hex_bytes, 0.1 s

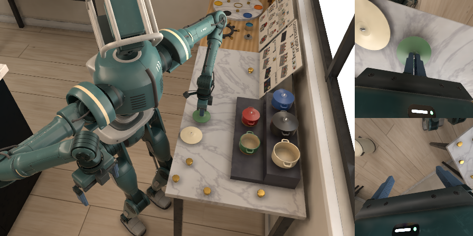R -223 836 459, 0 100 0, 63 0 78, 110. L 134 1170 1064, 0 100 0, 18 0 98, 5. Base. Camera 1216, 1 75 66, 100 -1 0

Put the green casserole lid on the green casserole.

8008008008008008000007857C77D6800800800FFF800800800
